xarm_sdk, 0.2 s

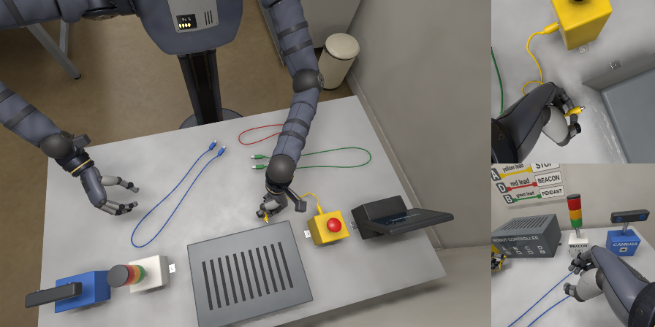R 496 -301 134, 18 67 -72, 97 -26 0, 26, tips 15 26 124, 21 67 125, 4 68 125, -12 68 122, -28 70 109. L 642 47 36, 29 -68 -67, -2 -71 71, 2, tips 17 -34 106, 18 -58 107, 7 -45 62, -10 -43 56, -22 -42 51. Base. Camera 758 -65 826, -36 13 -92, 29 96 2
right.set_servo_cartesian([496.2, -301.4, 134.0, 179.9, -44.1, 74.9])
right.set_gripper_position(231)
right.move_thumb(15.1, 26.2, 124.3)
right.move_index(21.0, 67.1, 125.1)
right.move_middle(4.1, 67.5, 125.4)
right.move_ring(-12.4, 67.9, 121.7)
right.move_little(-27.7, 70.4, 109.3)
left.set_servo_cartesian([642.3, 47.0, 35.5, 133.6, -12.5, 11.5])
left.set_gripper_position(19)
left.move_thumb(17.5, -34.0, 106.2)
left.move_index(18.5, -57.5, 107.4)
left.move_middle(6.8, -44.9, 62.1)
left.move_ring(-9.9, -42.9, 55.6)
left.move_little(-21.8, -41.5, 50.8)
base.move(0.0, 0.0, 0.0)

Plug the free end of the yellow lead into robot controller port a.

right.set_servo_cartesian([496.4, -301.6, 133.8, 179.9, -44.2, 74.9])
right.set_gripper_position(227)
right.move_thumb(15.1, 25.4, 124.5)
right.move_index(21.0, 66.8, 125.7)
right.move_middle(4.0, 67.8, 125.4)
right.move_little(-27.6, 69.5, 109.1)
left.set_servo_cartesian([643.8, 49.6, 37.0, 134.6, -7.7, 9.3])
left.set_gripper_position(0)
left.move_thumb(18.2, -39.5, 103.7)
left.move_index(19.5, -52.3, 105.0)
left.move_middle(6.8, -44.9, 62.0)
left.move_ring(-10.1, -42.3, 56.0)
left.move_little(-21.4, -41.4, 51.1)
